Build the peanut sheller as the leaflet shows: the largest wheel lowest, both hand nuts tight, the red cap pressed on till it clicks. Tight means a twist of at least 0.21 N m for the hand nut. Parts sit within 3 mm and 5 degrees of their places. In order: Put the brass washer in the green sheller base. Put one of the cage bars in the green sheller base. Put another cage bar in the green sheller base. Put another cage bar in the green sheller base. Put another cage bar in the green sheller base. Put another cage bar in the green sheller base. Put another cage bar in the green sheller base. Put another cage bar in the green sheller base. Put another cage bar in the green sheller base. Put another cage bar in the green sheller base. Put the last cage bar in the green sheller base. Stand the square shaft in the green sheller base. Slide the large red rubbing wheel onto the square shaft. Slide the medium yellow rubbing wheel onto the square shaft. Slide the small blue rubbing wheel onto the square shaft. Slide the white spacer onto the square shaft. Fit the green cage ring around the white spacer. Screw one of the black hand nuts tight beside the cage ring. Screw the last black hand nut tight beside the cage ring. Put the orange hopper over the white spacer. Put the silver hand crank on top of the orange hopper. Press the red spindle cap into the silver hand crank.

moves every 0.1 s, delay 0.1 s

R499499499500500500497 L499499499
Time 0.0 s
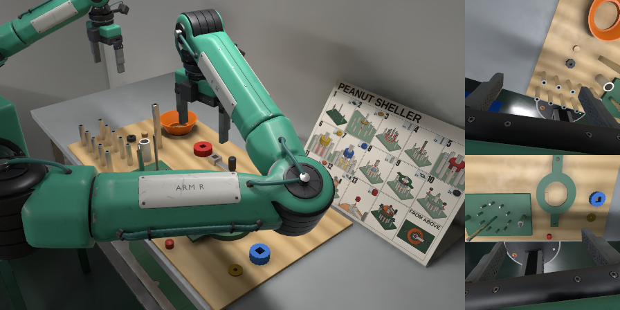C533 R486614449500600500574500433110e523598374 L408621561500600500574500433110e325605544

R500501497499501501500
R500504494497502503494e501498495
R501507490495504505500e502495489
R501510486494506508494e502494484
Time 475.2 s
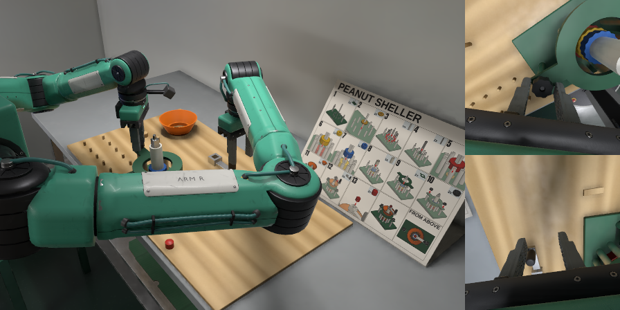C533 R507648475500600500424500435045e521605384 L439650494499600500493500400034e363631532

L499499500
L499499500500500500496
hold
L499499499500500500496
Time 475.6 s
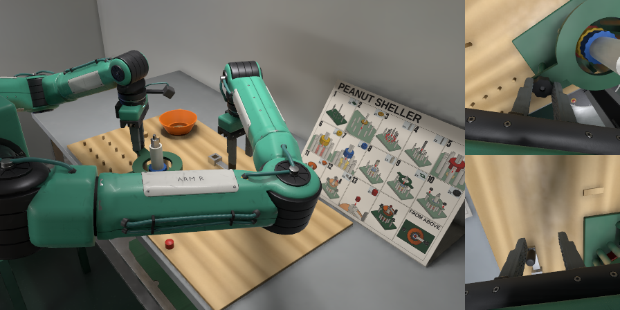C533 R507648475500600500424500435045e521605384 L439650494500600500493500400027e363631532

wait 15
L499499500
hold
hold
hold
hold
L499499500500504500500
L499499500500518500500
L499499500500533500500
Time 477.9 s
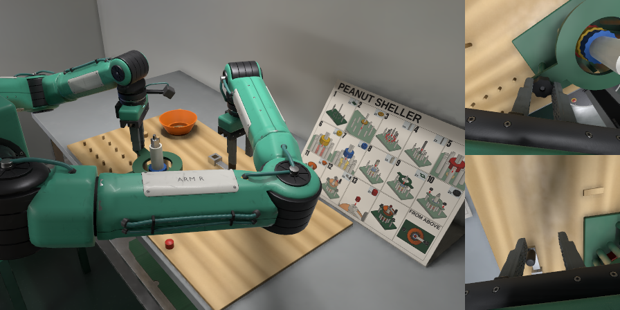C533 R507648475500600500424500435045e521605384 L439650494500600500493500400027e363630532

L499499499500539500500
L499499499500540500500
L499499499500540500500
L499499499500540500500
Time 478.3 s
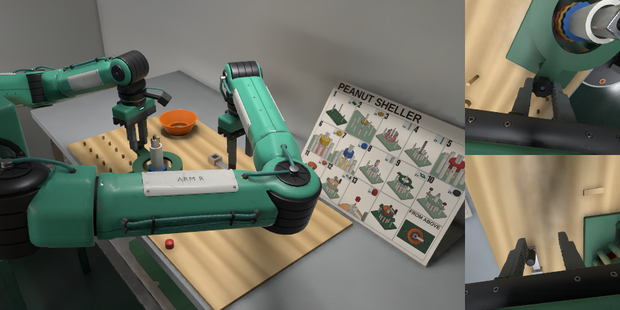C533 R507648475500600500424500435045e521605384 L439650494500600500442500419027e362627534

L499499499499540500500
L499499499499540500500
L499499499500540500500
L499499499500540500500
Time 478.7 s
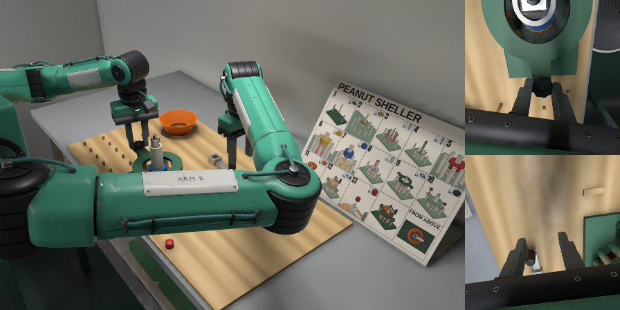C533 R507648475500600500424500435045e521605384 L440650494500600500406499466027e362624535

L499499499500540500500
L499499499499540500500
L499499499499540500500
L499499499500540500500
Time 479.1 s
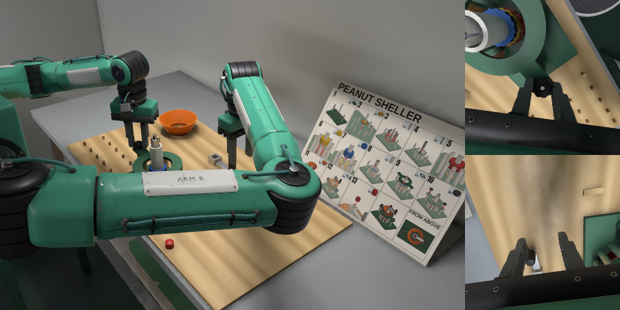C533 R507648475500600500424500435045e521605384 L440650494499600500403499524027e361621536

L499499500500540499500
L499499500500541499500
L499499500500541500500
L499499499500538500500
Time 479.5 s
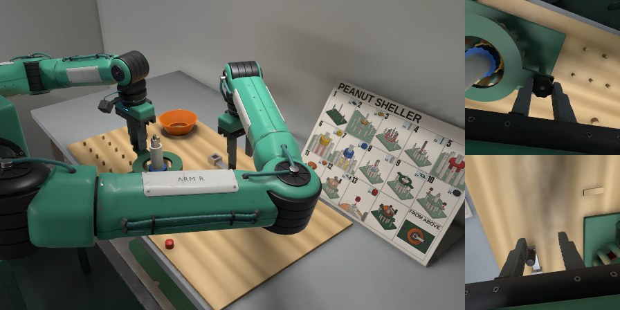C533 R507648475500600500424500435045e521605384 L440650494500600500434500575027e361618537

L499499499500529500500
L499499500500488500500
L499499500500478500496
hold
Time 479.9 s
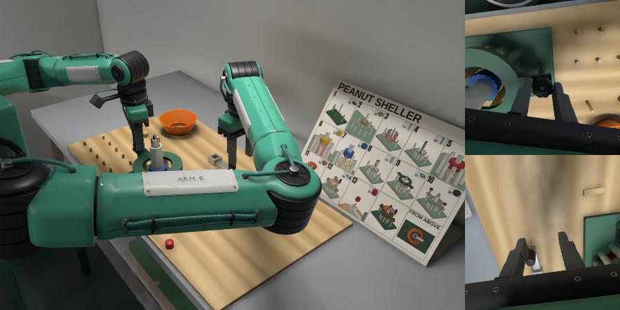C533 R507648475500600500424500435045e521605384 L440650494499600500463500593029e361617537

hold
L499499500500500500496
L499499500500500500515
hold
hold
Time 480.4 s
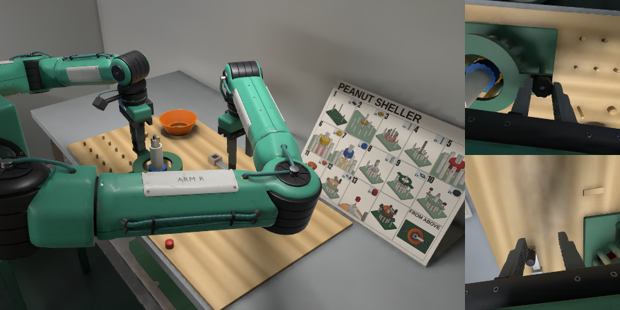C533 R507648475500600500424500435045e521605384 L440650494499600500447500585038e361618537

L499499499
hold
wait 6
L499499499500494500500
L499499499500482500500
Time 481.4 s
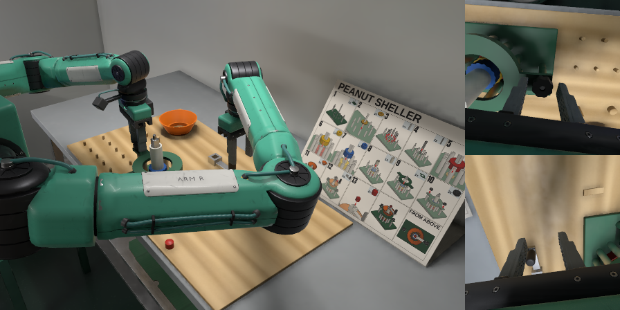C533 R507648475500600500424500435045e521605384 L440650494499600500447500585042e361618537

L499500500500473500500
L499500500500469500500
L499499499500469500500
L499499499501469500500
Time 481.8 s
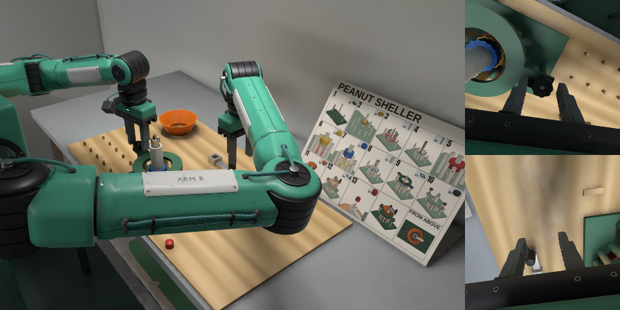C533 R507648475500600500424500435045e521605384 L440650494499600499418500557042e361619537

L499499499501469500500
L499499499500469500500
L499499499500469500500
L499500499500475500500
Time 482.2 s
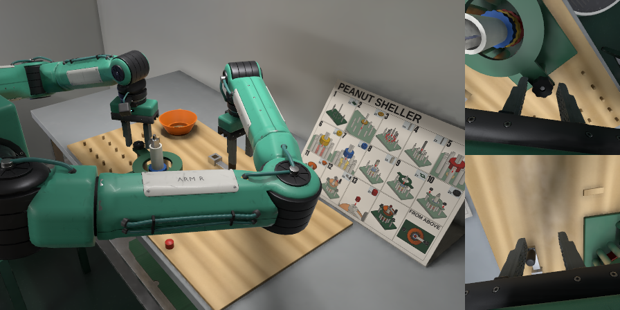C533 R507648475500600500424500435045e521605384 L440650494500600499401500514042e361621536

L499500499500487500500
L499499500
hold
hold
hold
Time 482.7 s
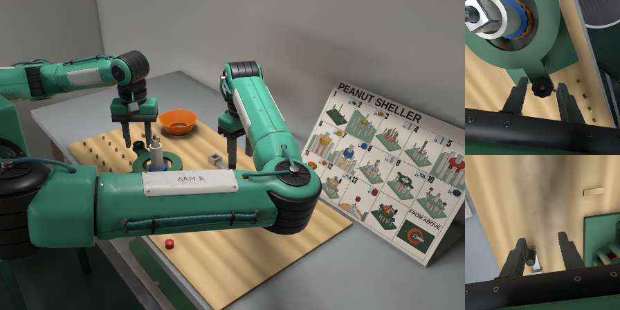C533 R507648475500600500424500435045e521605384 L440650494499600499400499497042e361623536

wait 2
L498499499500500500496
hold
L499499499500500500496
hold
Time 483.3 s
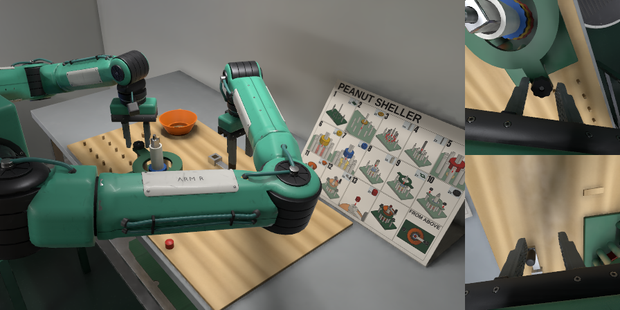C533 R507648475500600500424500435045e521605384 L439650494499600499400499497035e361623536

L499499500500500500496
hold
L499499500500500500496
hold
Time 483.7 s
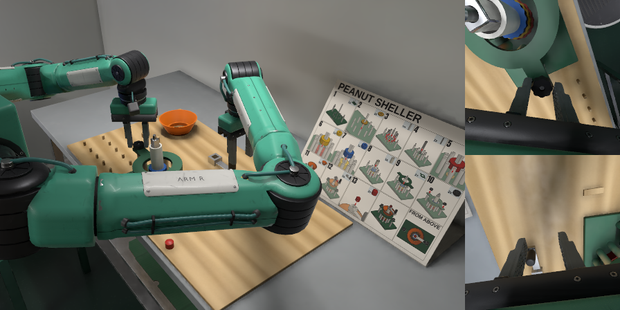C533 R507648475500600500424500435045e521605384 L440650494499600499400499497029e361623536

L499499499500500500496
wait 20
L499499499500502500500
L499499499500506500500
L499499499500510500500
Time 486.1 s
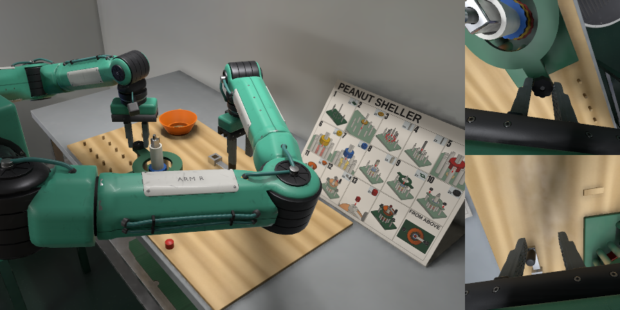C533 R507648475500600500424500435045e521605384 L440650494499600499400499498029e362622536

L499500500500511500500
L499500500500511500500
L499499500500511500500
L499499500500511499496
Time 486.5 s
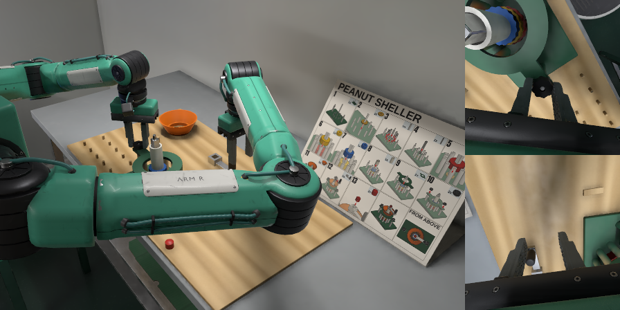C533 R507648475500600500424500435045e521605384 L440650494499600499401499515028e362622536

L499499500500511499500
L499499499500511500500
L499499499500497500500
hold
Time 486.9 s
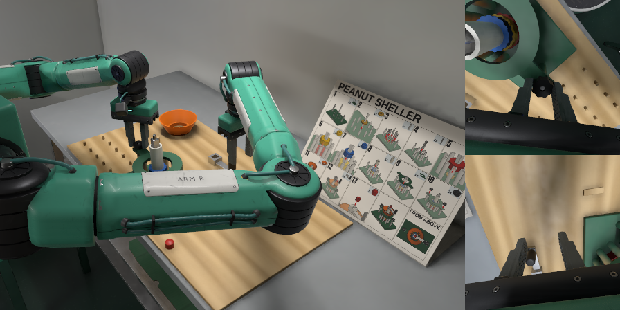C533 R507648475500600500424500435045e521605384 L440650494500600499404500528028e361621536

hold
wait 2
L499499499500500500515
hold
hold
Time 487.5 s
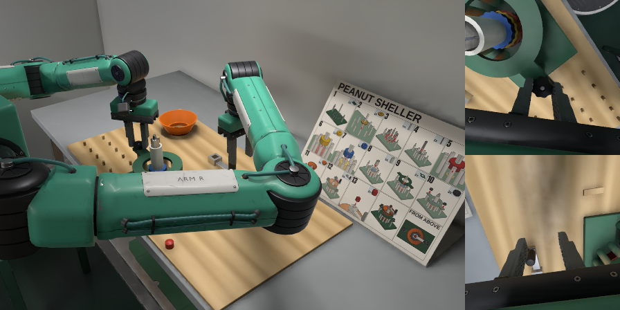C533 R507648475500600500424500435045e521605384 L440650494500600499402500522027e361621536

hold
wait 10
L499499500500496500500
L499499500500487500500
L499500500500481500500
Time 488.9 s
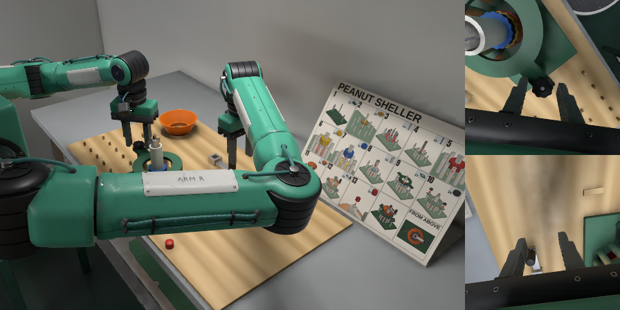C533 R507648475500600500424500435045e521605384 L440650494500600499402500520042e361622536

L499500499500483500500
L499499499500491500500
hold
hold
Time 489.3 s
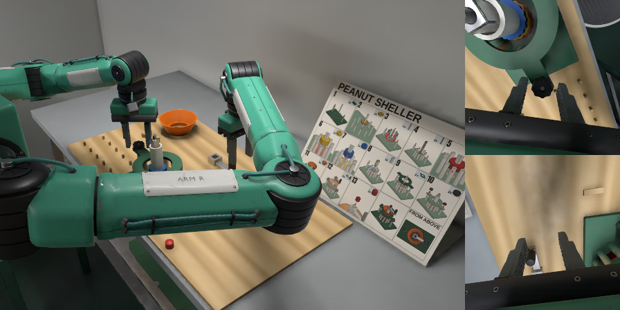C533 R507648475500600500424500435045e521605384 L440650494500600499400500498042e361623536

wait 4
L499499499500500500492
hold
hold
L499499500500500499492
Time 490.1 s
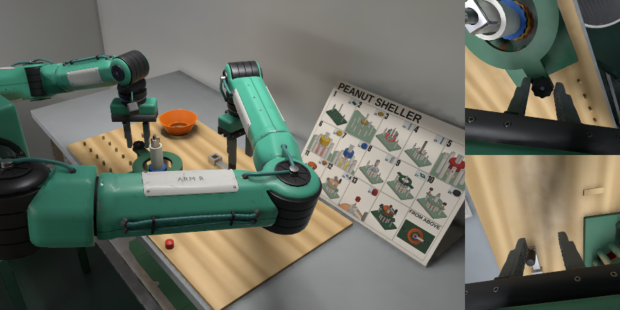C533 R507648475500600500424500435045e521605384 L440650494500600499400500498034e362623535

hold
L499499500500500500492
hold
L499499500501500500492
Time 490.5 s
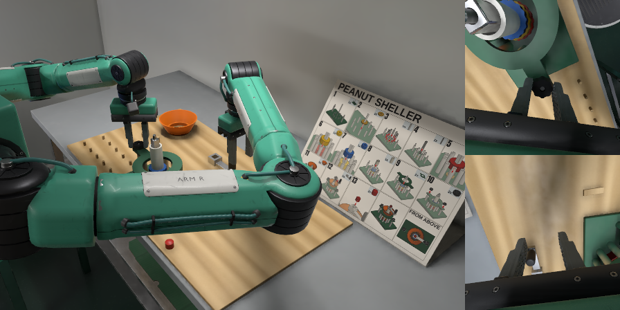C533 R507648475500600500424500435045e521605384 L440650494500600499400500498028e361623536

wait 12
L499499499
hold
hold
hold
L499499499499500500500
hold
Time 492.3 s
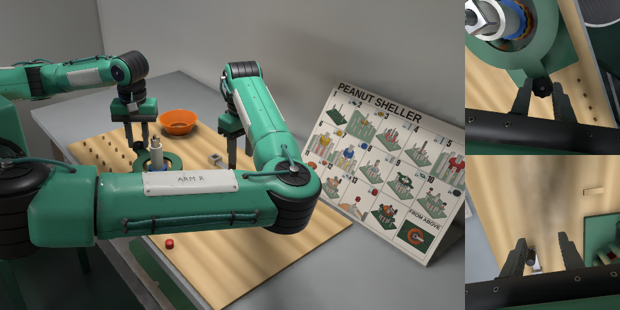C533 R507648475500600500424500435045e521605384 L440650494500600500400500498028e362623536

hold
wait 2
L499499499500502500500
L499499499500506500500
L499499499500510500500
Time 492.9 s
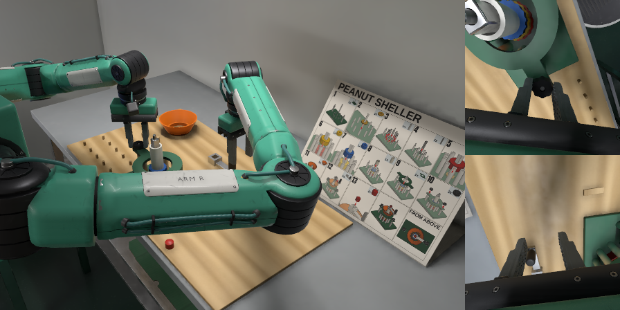C533 R507648475500600500424500435045e521605384 L440650494500600499400500499028e361623536

L499499500500511500500
L499499500500511500500
L499499500500511500500
L499499500500511500500
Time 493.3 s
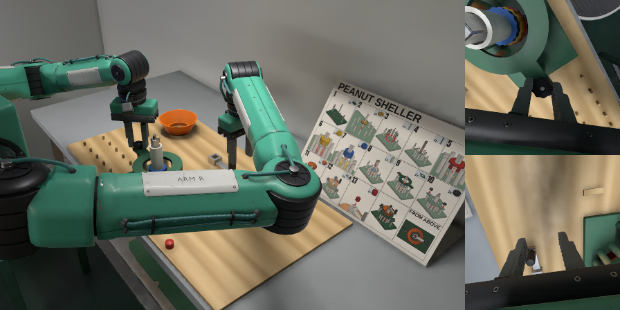C533 R507648475500600500424500435045e521605384 L440650493500600499401500515027e361622536

L499499499500511500500
L499499499500499500500
hold
hold
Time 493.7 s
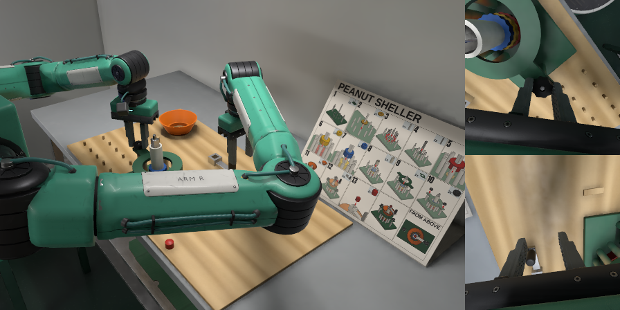C533 R507648475500600500424500435045e521605384 L440650494499600499403500523027e361621536

hold
L499499500500499500492
L499499500500499500515
hold
hold
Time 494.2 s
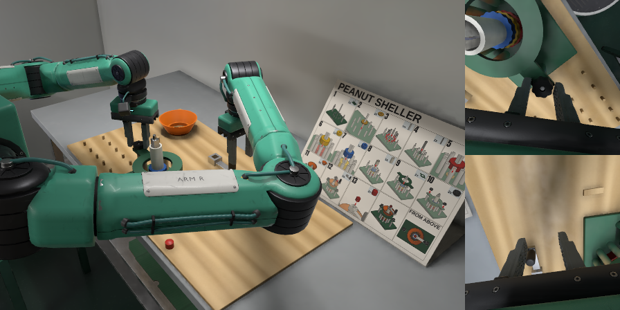C533 R507648475500600500424500435045e521605384 L440650494499600499402500521033e361622536

hold
hold
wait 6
L499493500e500489503
L498487502500500499503e498478507
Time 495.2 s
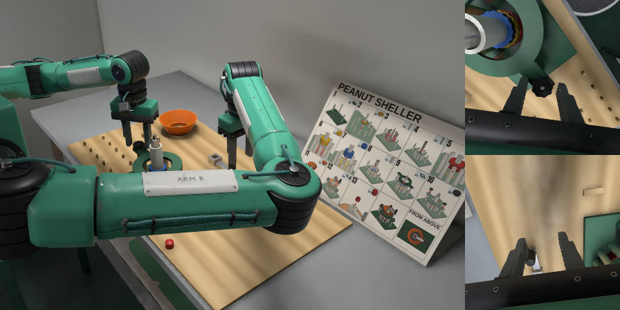C533 R507648475500600500424500435045e521605384 L440650494499600499402500521042e361622536

L498485511500498497500e490473510
L498488521500497495495e481477510
L498490528499496493500
L497494530499496493500
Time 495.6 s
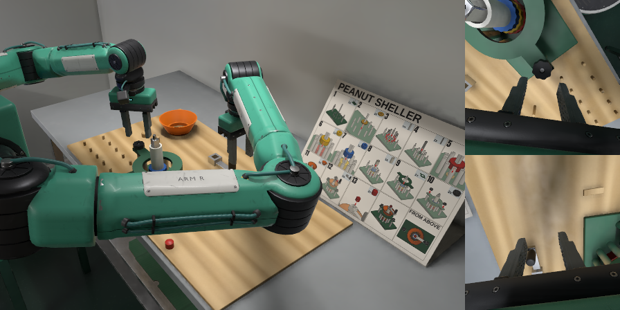C533 R507648475500600500424500435045e521605384 L439645498503600499402503519044e357612540

L497497532499496492496
L497498532500496492495
L497500532500496492500
L498502533500496492500
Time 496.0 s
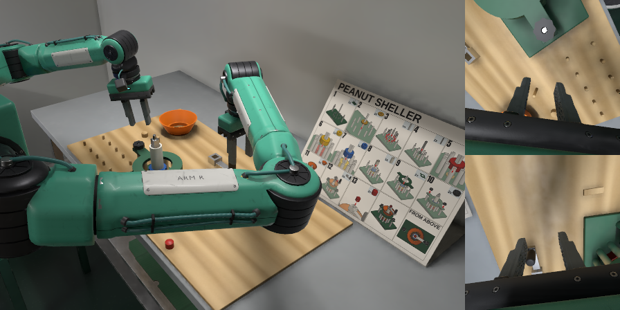C533 R507648475500600500424500435045e521605384 L438644514516599498402516512035e345612542

L498505534500496492500
L498507534500496492500
L498507534500496491503
L498507533500496491497
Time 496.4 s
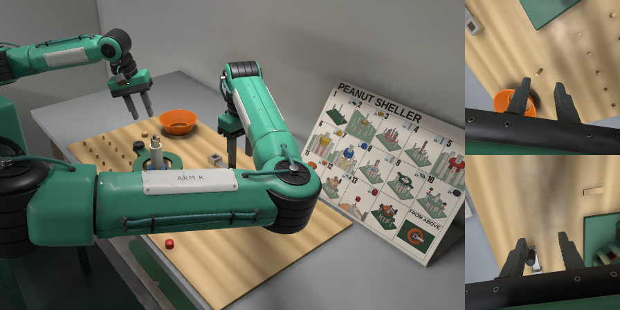C533 R507648475500600500424500435045e521605384 L438646529528596499404528506037e334614542

L497507533500496492500
L497506534500496492500e482502499
L497505533500496492500
L497504533500497492500
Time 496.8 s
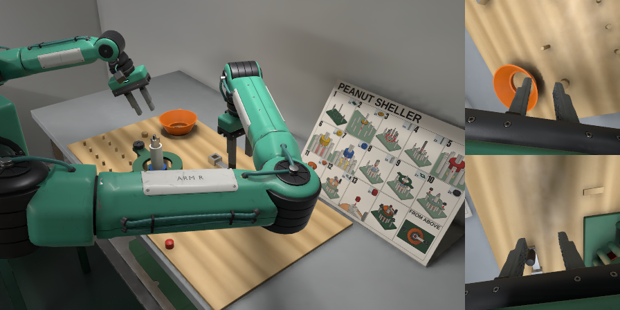C533 R507648475500600500424500435045e521605384 L437650544539592500408539500032e325616542

L498505532500497492500
L499508529500496492503
L504514519
L510520509501499498495
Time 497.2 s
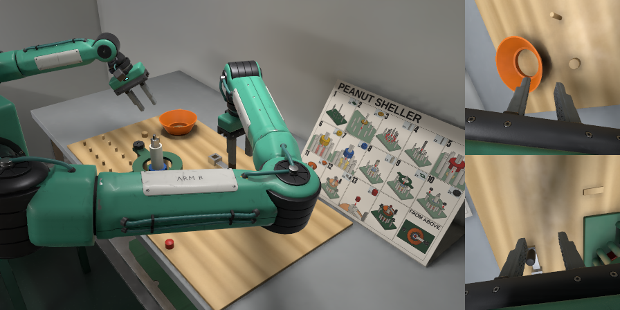C533 R507648475500600500424500435045e521605384 L437653557549587502413549495035e319618541

L512519502
L508515500
L503508499
hold
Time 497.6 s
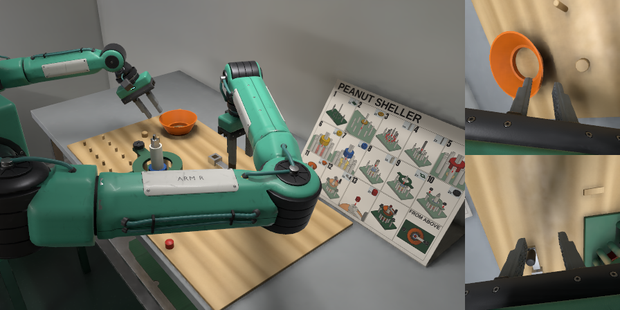C533 R507648475500600500424500435045e521605384 L441661558549587502413550496030e322622540

hold
hold
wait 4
L501498499
hold
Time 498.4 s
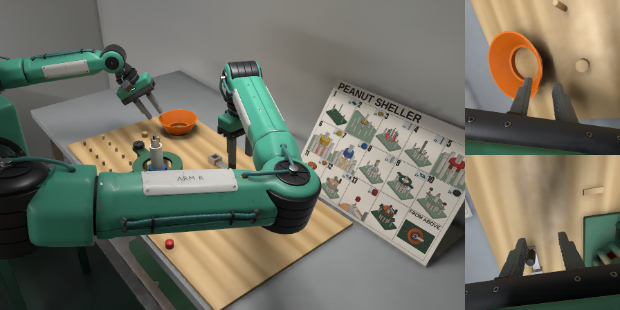C533 R507648475500600500424500435045e521605384 L441661558550587503413550496030e322622540

L500499499
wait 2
L502502499500500500496
L504504499
L505506499
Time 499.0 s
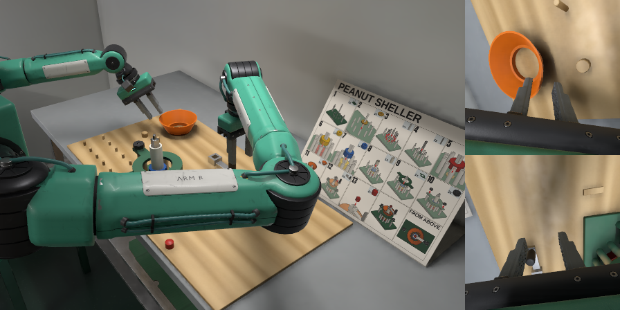C533 R507648475500600500424500435045e521605384 L442661559550587503413550496026e323622540

L504506499
L504505499
L503504499500500500495
L503504498
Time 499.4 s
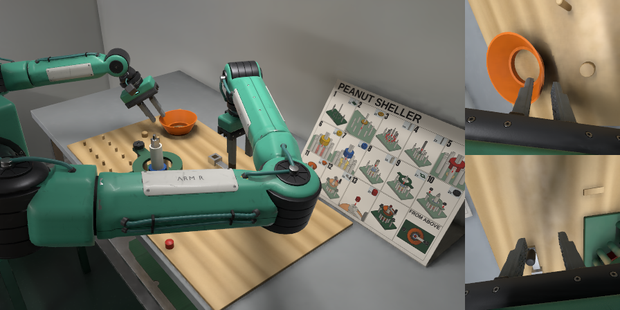C533 R507648475500600500424500435045e521605384 L444664559549587503413550496026e325624540

L503504498
L502503499
L501503499
L501503499
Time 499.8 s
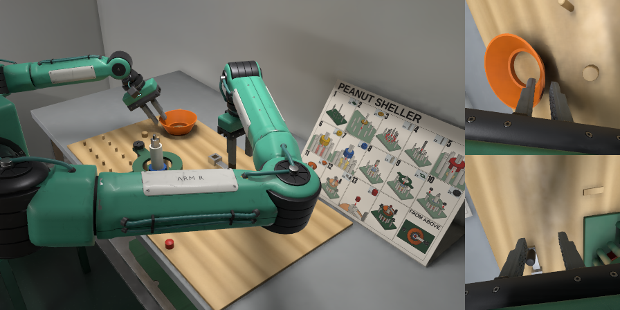C533 R507648475500600500424500435045e521605384 L445666558549587502413549496021e326625540

L502503499500500500503
hold
L500500499500500499496
hold
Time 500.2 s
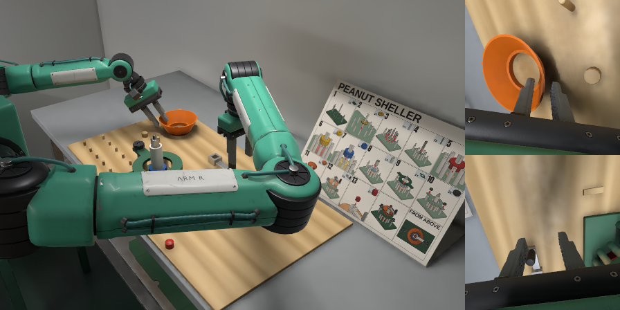C533 R507648475500600500424500435045e521605384 L446668558549587502413549496024e327625539

hold
hold
hold
L500498500501500500493
hold
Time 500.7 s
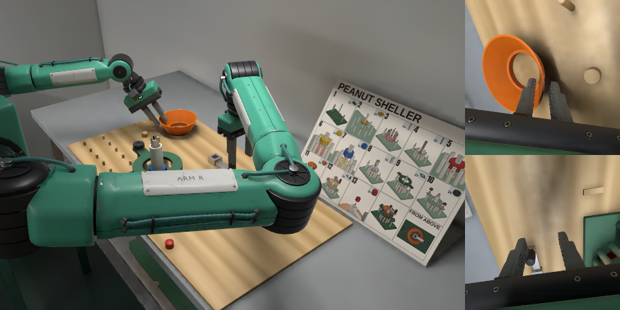C533 R507648475500600500424500435045e521605384 L446668558550587502414550496020e327626539

L500499500500500500495
L500499499
L500499499500500500497
hold
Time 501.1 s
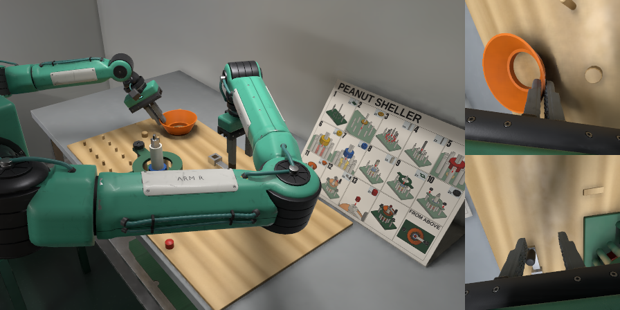C533 R507648475500600500424500435045e521605384 L446668559550587503414550496006e327625539

hold
L499498499
L499498499500500500497
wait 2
L500495499
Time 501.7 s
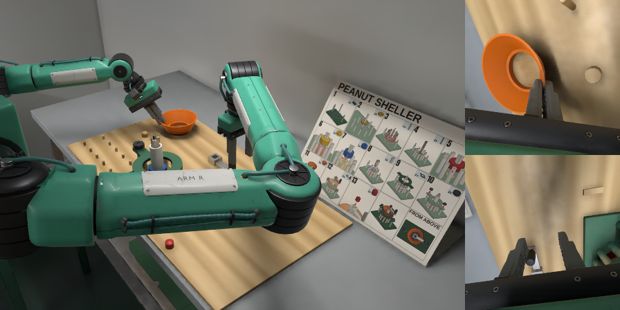C533 R507648475500600500424500435045e521605384 L446668559550587502413550496003e327625539

L499491499
L499489499
L499489499
L500486497
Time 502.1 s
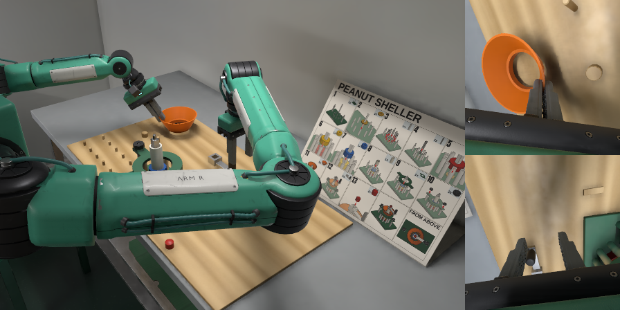C533 R507648475500600500424500435045e521605384 L446665559550587503413550496003e327624540

L499481494
L500471489
L500463485
L500461482e504484505
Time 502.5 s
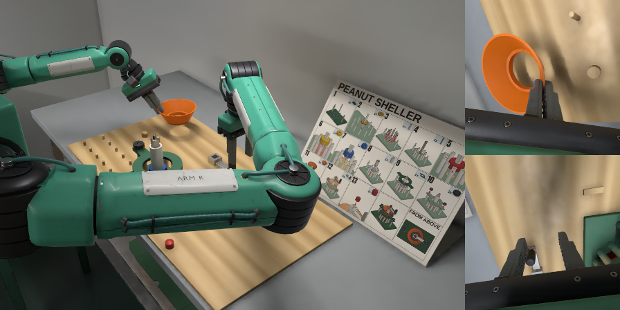C533 R507648475500600500424500435045e521605384 L446655556550587503414550496003e327622541

L499464480
L500468475
L501471470
L499474467
